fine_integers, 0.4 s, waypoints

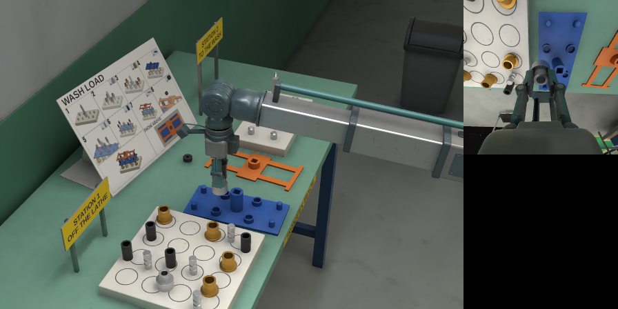R 861 27 115, 0 0 -100, 1 -100 0, 25. Base. Camera 464 1264 1138, 23 -77 -59, -96 -28 0
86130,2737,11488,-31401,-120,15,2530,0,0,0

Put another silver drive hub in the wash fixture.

86515,-13990,10938,-31404,-1689,-20,40,-4,-27,0
